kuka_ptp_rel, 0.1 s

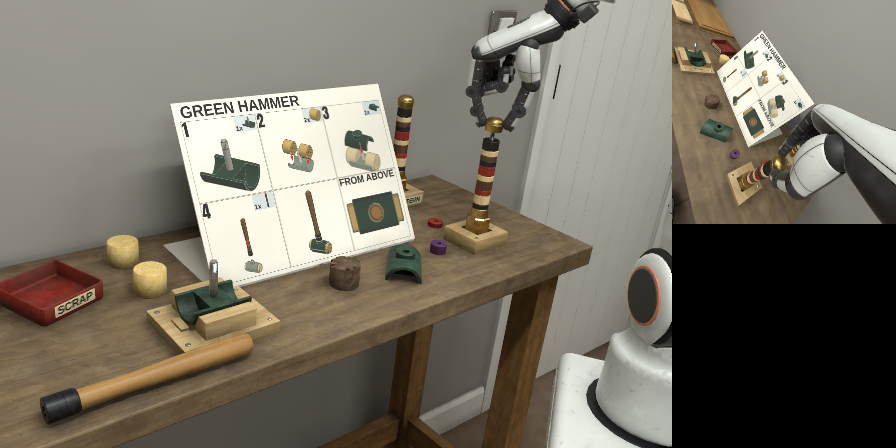R joints 66 -2 98 12 85 -101, 371 -380 244, 0 0 -100, 100 3 0, 15, tips 22 39 176, 22 86 178, 9 63 89, -14 61 80, -31 60 72. Torso joints 430. Base. Camera 242 878 561, 28 -87 -41, -94 -34 7

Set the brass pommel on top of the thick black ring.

PTP_REL {A1 -0.03, A2 -0.03, A3 0.15, A4 0.07, A5 -0.14, A6 0.00}
GRIP(0.4)
